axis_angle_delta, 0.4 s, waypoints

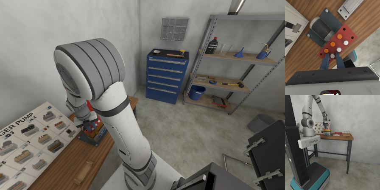R 436 33 941, 0 0 -100, -38 -92 0, 21. Base. Head -51 40. Camera -23 84 1496, 48 -59 -64, -77 -63 0

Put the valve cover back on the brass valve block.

position: 2.5 -3.1 3.8; rotation: 0.00 -0.01 -1.00 8.4; gripper: 6.5
base: 0.0 0.0 0.0
